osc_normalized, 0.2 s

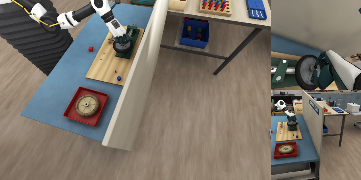R 552 -448 111, -1 0 -100, 54 -84 -1, 7, tips 18 31 106, 19 63 108, 7 44 68, -10 40 61, -22 40 55. Base. Camera 465 -1047 647, 12 44 -89, 96 -29 -2

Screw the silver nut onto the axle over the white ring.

[0.012, -0.002, -0.002, -0.005, -0.005, 0.682, 0.84, 0.000, 0.000, 0.000, -0.007, 0.000, -0.006, 0.000, -0.004, 0.029, 0.001, 0.000, 0.006, 0.002, -0.003, 0.011, 0.000, 0.000, 0.000]
